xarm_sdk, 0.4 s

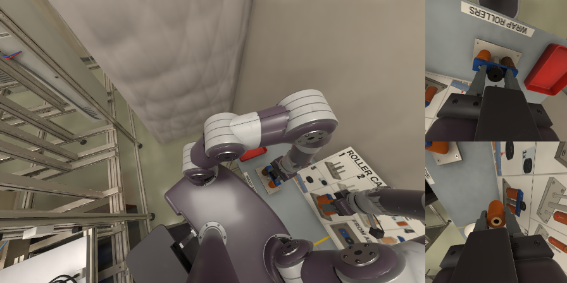R 366 -266 1034, 0 0 -100, 93 -37 0, 38. L 329 -35 990, 0 0 -100, 27 96 0, 43. Base. Camera -14 45 1685, 31 34 -89, 73 -69 0
right.set_servo_cartesian([366.2, -265.9, 1033.9, 180.0, 0.0, 68.4])
right.set_gripper_position(339)
left.set_servo_cartesian([329.2, -35.4, 989.5, -179.7, 0.0, 164.6])
left.set_gripper_position(386)
base.move(0.0, 0.0, 0.0)

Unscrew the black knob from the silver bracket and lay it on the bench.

right.set_servo_cartesian([366.2, -265.9, 1034.2, 180.0, -0.1, 68.4])
right.set_gripper_position(217)
left.set_servo_cartesian([328.7, -35.3, 989.7, -179.8, -0.1, 164.6])
left.set_gripper_position(178)
